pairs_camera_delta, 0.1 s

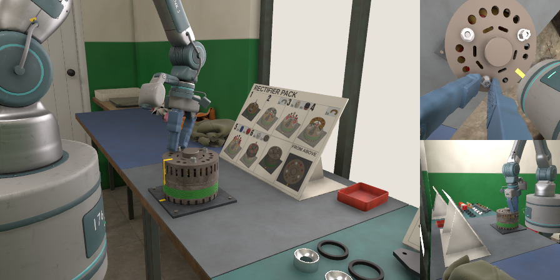R -99 17 912, -15 99 7, -59 -4 -81, 17. Camera 399, 0 -96 -27

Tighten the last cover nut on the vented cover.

position x=+0 y=+1 z=-2 rotation rx=-0.5 ry=-8.7 rz=-2.4
